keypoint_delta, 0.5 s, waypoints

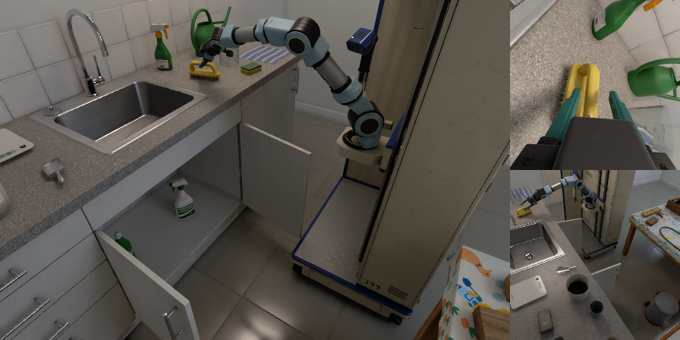R -252 496 1456, -44 58 68, 21 -68 71, 46. Camera 1502, -1 62 78, 100 1 0

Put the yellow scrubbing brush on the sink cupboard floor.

R484518522497502498499496504
